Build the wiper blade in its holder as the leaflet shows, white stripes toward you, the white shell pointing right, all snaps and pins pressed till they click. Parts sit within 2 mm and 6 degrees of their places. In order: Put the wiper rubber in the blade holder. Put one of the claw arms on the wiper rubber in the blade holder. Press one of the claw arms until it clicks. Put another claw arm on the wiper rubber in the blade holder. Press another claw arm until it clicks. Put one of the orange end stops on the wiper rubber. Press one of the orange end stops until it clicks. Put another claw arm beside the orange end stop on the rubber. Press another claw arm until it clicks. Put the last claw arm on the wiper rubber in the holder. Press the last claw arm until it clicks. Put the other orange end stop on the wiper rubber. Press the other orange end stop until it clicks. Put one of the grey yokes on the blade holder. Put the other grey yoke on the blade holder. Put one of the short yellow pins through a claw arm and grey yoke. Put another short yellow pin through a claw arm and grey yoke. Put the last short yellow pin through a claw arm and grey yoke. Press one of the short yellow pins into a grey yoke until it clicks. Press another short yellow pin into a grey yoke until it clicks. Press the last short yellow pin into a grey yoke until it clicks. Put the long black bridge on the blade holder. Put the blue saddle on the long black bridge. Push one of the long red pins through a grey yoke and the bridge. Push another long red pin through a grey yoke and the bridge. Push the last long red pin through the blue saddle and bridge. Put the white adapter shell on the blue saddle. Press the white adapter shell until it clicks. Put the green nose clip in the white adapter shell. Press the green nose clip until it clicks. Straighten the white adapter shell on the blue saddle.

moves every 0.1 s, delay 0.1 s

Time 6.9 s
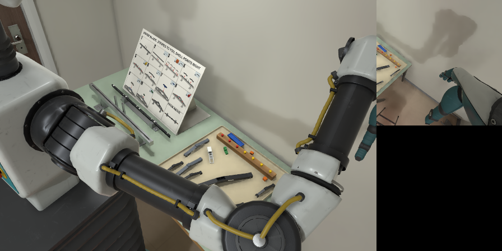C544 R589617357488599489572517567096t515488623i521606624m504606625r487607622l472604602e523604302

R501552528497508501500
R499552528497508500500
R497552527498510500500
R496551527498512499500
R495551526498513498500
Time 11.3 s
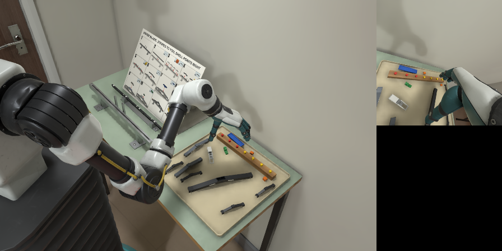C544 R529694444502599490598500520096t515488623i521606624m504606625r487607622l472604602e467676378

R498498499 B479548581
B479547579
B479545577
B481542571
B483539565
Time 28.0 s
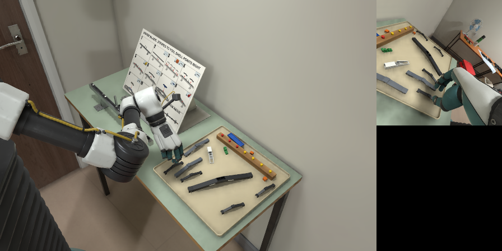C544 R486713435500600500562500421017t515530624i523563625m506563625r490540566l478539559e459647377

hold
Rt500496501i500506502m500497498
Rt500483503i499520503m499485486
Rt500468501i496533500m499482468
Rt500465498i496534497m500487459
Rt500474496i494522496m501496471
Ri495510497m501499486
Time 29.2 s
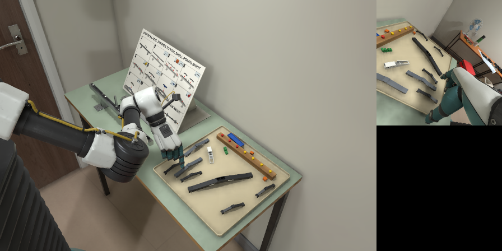C544 R486713435500600500562500421066t515491624i515600625m506543575r490540566l478539559e459647377

R499508500t500512500i500491499
R499511501t500513500i500491499
R499512501499501500500t500514500i500489500
R499513501t500513500i500487500
R499512500t500510500i500488500
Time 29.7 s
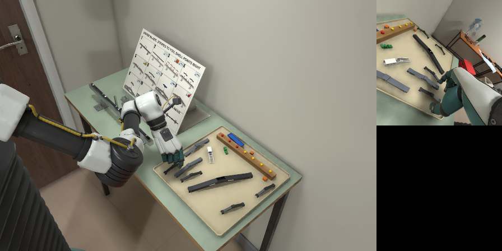C544 R486718435499600499561500421032t515515624i515582625m506544574r490540566l478539559e455653378

R498511500t500508500i500488500
R498510500t500508500i500488500
R499510500t500509500i500490500
R499508500t501505499i501494499
R499504500t502520494i503481493m500500497r500501498l500501498
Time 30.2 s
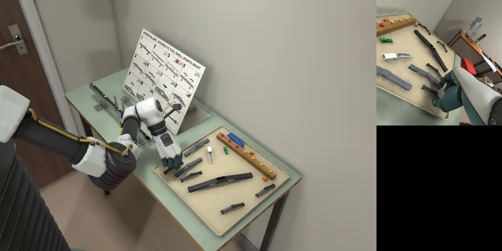C544 R486724435500600499561499421010t515529625i515564625m506543574r490540566l478539559e450659379

R499501500t500503499i500495499m500500499r500501500l501500500
Rt501516494i502484494m500500498r500500498l501500499
Rt503528486i505473485m500500497r500500497l500500497
Rt504531484i506471483l501500497
Rt504526488i505475487m500500497r500500497l501501498
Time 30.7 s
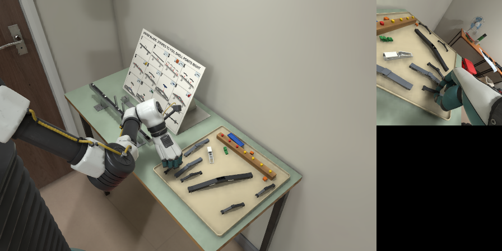C544 R486725435500600499561499421000t515538622i517554623m506544571r490540563l479539557e449660379

Rt504518493i503482492m500500497r500500497l501501498
Rt505514495i502486494m500500497l500500498
R499498500t505512496i502489495m500500497r500500497l500500498
R499497500t504510497i502491496m500500497l500500498
R499494500t502509497i501492497m500500497r500501497l500501498
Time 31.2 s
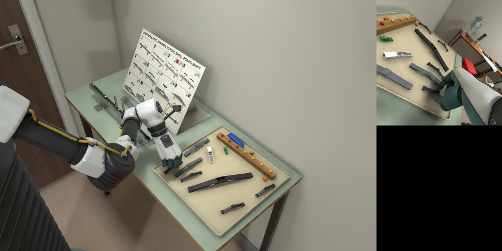C544 R486725435500600499561499421000t516537622i517554623m506544566r491540559l479540553e449660379

R499489500t501508498i501493498
R500484502t501507498i501494498m500501498l500501499
R501479506500499500500t501508498i501492498r499501499l500501499
R502473516500495500500
R504466529500488500500r499501499
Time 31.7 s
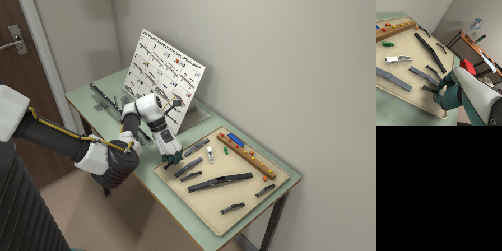C544 R486719436500600499562499421000t516537623i516555624m506545563r490542557l478541551e452656379

R502461542500481500500i502491497r500502499
R497459552500475500500
R489461557500471500500
R482466558500470500500
R474471559500470500500
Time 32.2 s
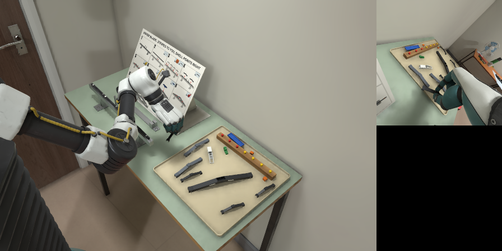C544 R485701459500600499586500449000t516537623i517554625m506545563r490543556l478542551e449658391

R468475559501471500500
R462479557501472499500
R458483554501473499500
R453488552500474500500
R450491549500475500500
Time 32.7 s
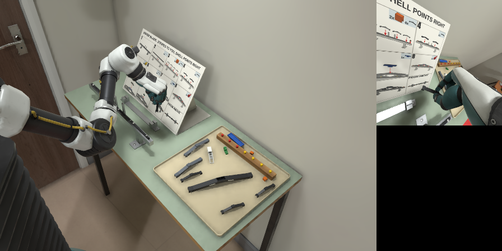C544 R468691487500600499600500494000t516537623i517554625m506545563r490543556l478542551e431664410

R447494546501477500500
R445497544501477500500
R443500542501478500500
R442503540501479500500
R440505537501480500500
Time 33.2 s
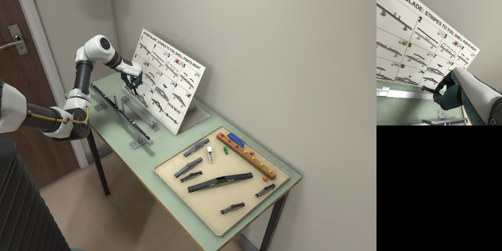C544 R443690510500600499594500533000t516537623i517554625m506545563r490543556l478542551e409665425

R438508534501480500500
R438510531501482500500
R440513527501484500500
R446514523501488500500
R452516518501492501500
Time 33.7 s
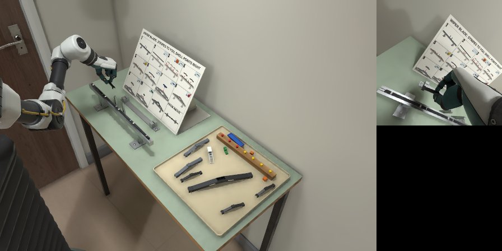C544 R414696526500600499580500560000t516537623i517554625m506545563r490543556l478542551e389662432

R465514512501496501500
R478510506
R489505502
R496501500
hold
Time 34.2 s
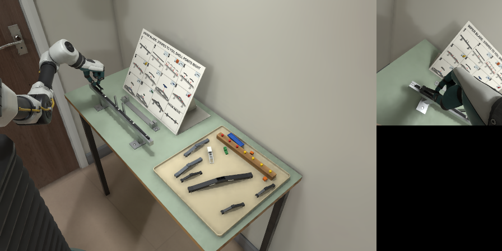C544 R401701531500600500577500564000t516537623i517554625m506545563r490543556l478542551e380659434

hold
hold
hold
R500498497t502508498
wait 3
R499498499l501499502
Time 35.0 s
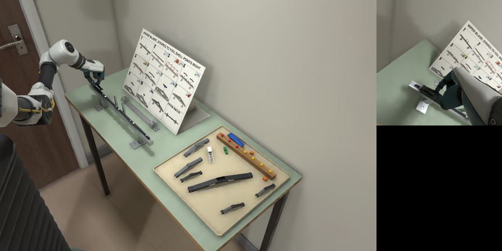C544 R401702530500600500577500564000t517536624i517554625m506545563r490543556l478542551e380659434

hold
hold
Rl501499501
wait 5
R499501498501501499500
R499503497503501498500
R498505496504501498500
R499505496504501498500
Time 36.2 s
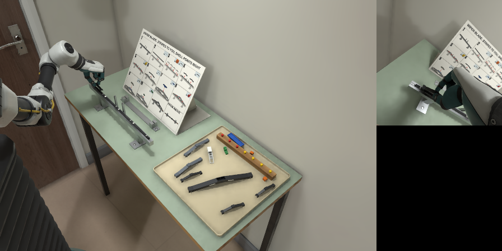C544 R401703530501600501578499563000t517536624i517554625m506545563r490544556l479540553e380660433

R499504497503501499500
R500503499
R500502500
R501502500
R500502499
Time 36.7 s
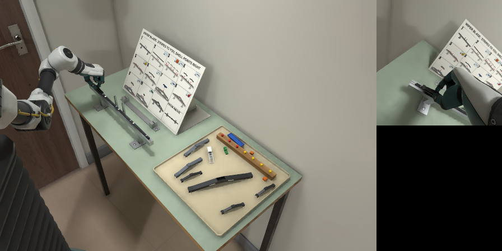C544 R401705530502600506578495562000t517536624i517554625m506545563r490544556l479540553e380662431

R499502499
R499501499
R499500499
hold
hold
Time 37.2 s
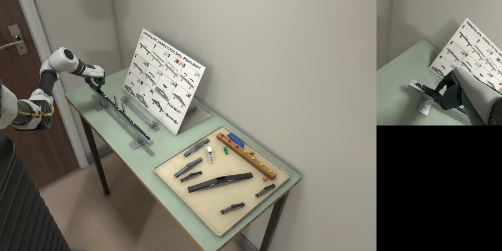C544 R401707530502600506578495562000t517536624i517554625m506545563r490544556l479540553e380662431

hold
Rt501506498i501494498l500499501
Rt500502499i500498499
Rt500499500i500501500l500501500
Rt500497500i500502500l500501500
Rt500498500i500502500
Rl501500500
Ri499502500m500500502r500499501l501500501
R499496499t499499501i499503501r500498505l501499503
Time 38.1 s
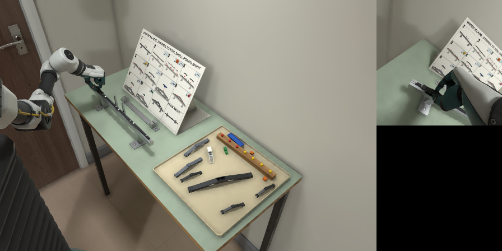C544 R401707530502600505578495562002t517534623i517557625m506545563r490544556l479540553e380662431

R499494499i499503501m500499507r500499504l500499504
R499489499i499503501m500499504r500498506
R500485500m500498505r500499505l500500503
R504486503t499499500i499501500m500499504r500499504
R507492506
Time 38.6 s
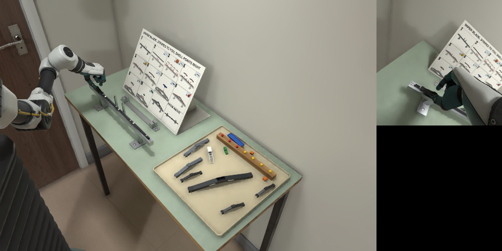C544 R402703530502600506578495562005t516532625i516561626m506543570r490541564l478539558e380662431

R506498506m500500502r500500502l500500501
R503502503m500501502
R501504500
R500506499
hold
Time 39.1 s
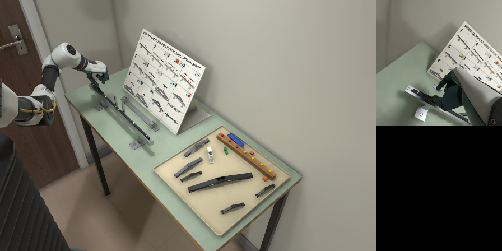C544 R404703533502600506578495562005t515532624i515562626m507543573r490541566l478539559e381659434

R499506498
hold
hold
R500503498
R500500498
R503493496499502500500
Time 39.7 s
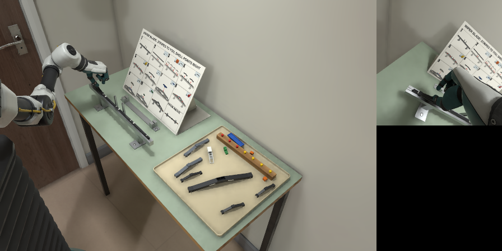C544 R404703533502600506578495562005t515532624i515562626m507543574r490541566l478539559e381659434

R508486492499504501500
R521481483499511504500
R534483473498517507500
R547487463497522509500m500500501
R553491457497525510500
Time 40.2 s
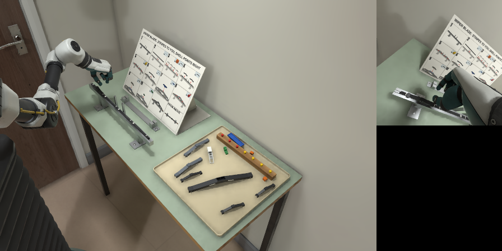C544 R411698527497600504586500551006t515532624i515562626m507543574r490541566l478539559e386661432

R556494454497525509500
R555495452497525508500
R555496449497524507500
R553497448497524506500
R553499447497523505500
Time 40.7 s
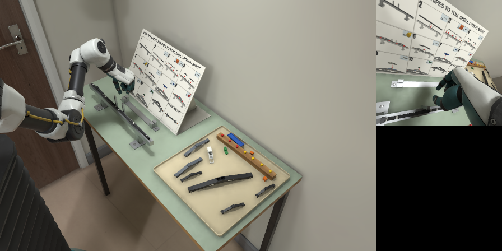C544 R437696505484599504598515513006t515532624i515562626m507543575r490541566l478539559e407667423

R551500447497523504500
R551501445496523504500
R549501445496523503500
R548502445495523503500
R546503445495522502500
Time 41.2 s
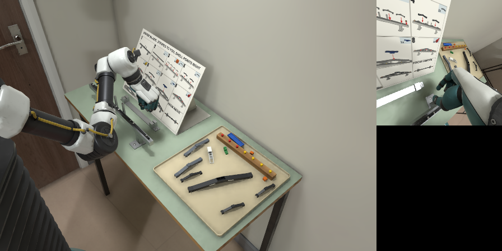C544 R462697479479598507594522474006t515532624i515562626m507543575r490541566l478539559e436664405

R545504444494523502500
R544506443493524501500
R543508442491525501500
R541510443490525500500
R538512444488525499500
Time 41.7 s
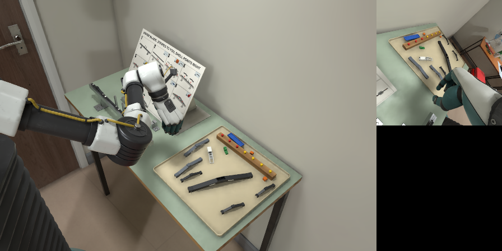C544 R485701452479598505576519438006t515532624i515562626m507543575r490541566l478539559e463640385

R534515447486524498500
R527519455487520498500
R519520464489515499500
R510517476493509499500
R503511487496504500500
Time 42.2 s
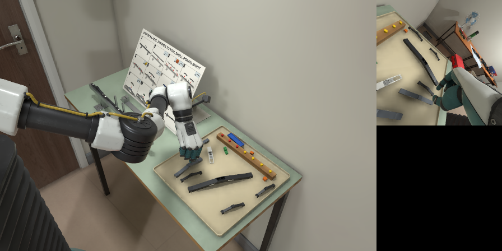C544 R501710428481598493548503413006t515532624i515562626m507543575r490541566l478539559e465637383

R500504495
R499500498
hold
hold
hold
hold
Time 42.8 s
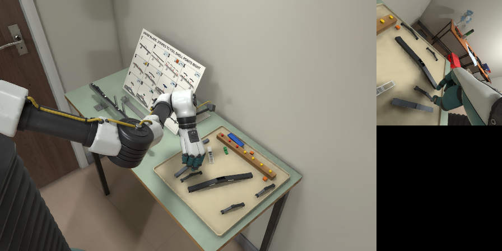C544 R502713425481598490545500411006t515532624i515562626m507543575r490541566l478539559e462641383

hold
R497498500
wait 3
R499502500500500499500t500498500i500503500
R499507500
R499514500i500502500
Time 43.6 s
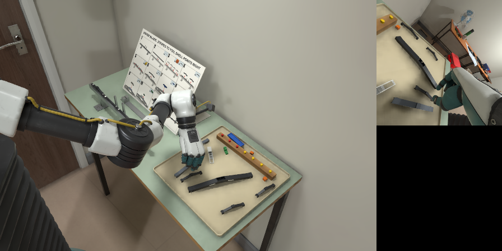C544 R502713425481598490545500411007t515531624i515562626m507543575r490541566l478539559e462642383

R498517500500499499500
R498516500
R499513500
R499510500
R498509500
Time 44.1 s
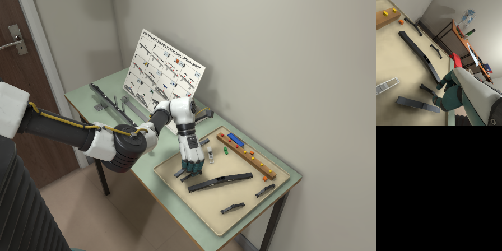C544 R502721425482598490546500411009t515530624i515564626m507543575r490541566l478539559e456650386

R498507500
R498505499
hold
hold
R499498500
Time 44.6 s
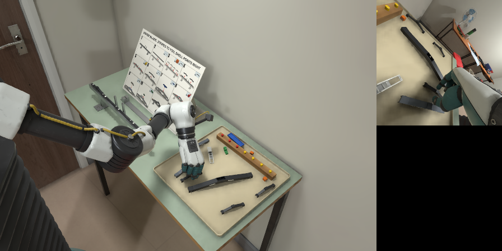C544 R502725425482598490546500411009t515530624i515564626m507543575r490541566l478539559e454653388

hold
hold
hold
Rt500506500i500494500
hold
Rt500505500i500494500
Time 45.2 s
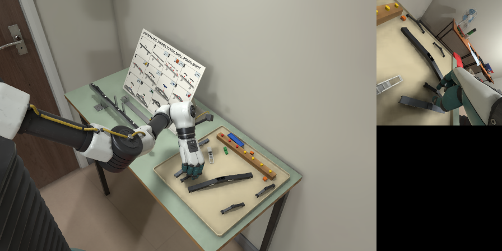C544 R502725426482598490546499411007t515531624i515563626m507543575r490541566l478539559e453653389

Rt500505500i501494500
Rt500505500i501494500
Rt500503500
Rt501504498i501494497m500500499
R499497499t501509497i502490496m500500497r500500497l501501498
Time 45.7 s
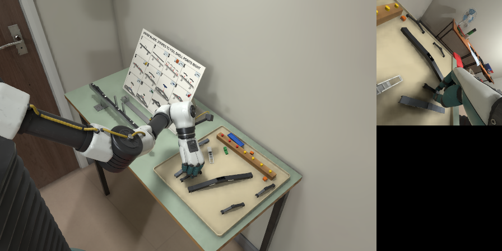C544 R502725426482598490546499411000t515537625i516556627m507543575r490541566l478539559e453653389

R499493499t501513495i502488495
R499488499m500500497r500500497l501501497
R498483500m500500497r500500497
R496478502501500500500t502511496i502488496m500500497r500500497l500500498
R491472508504498501500m500500497r500500497l500500498
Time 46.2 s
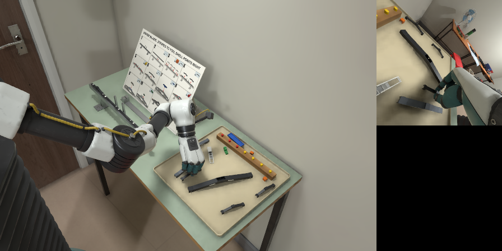C544 R502722425482598490546500411000t514538624i516555626m507544570r490541562l479540556e456651387

R483468516507496503500
R473467525509491505500m500500497r500501497l500501498
R464469533512486506500
R457473540514479505500t503511496m500500497r500501497l500501498
R453477544514474504500
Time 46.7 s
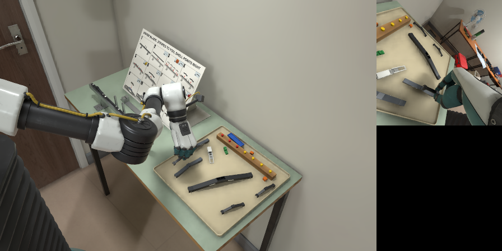C544 R493709435479598500555512417000t514538624i517555626m507544566r490541558l479541553e467633381

R452480546513470502500
R454482547513469500500t502511497m500501498r499501499l500500499
R456484545511471498500
R459486542509474496500
R461488540508477495500
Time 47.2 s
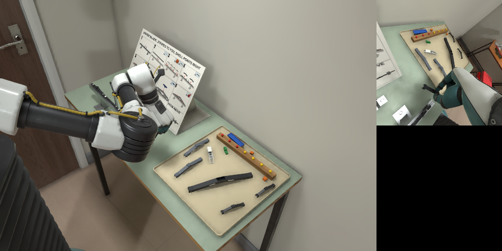C544 R471700457474596509586527456000t515537624i517554626m507545563r490542556l478541551e464638382

R461489539506478494500
R461489539505479493500
R459490540503478492500
R457490542501477491500
R454490544499476490500
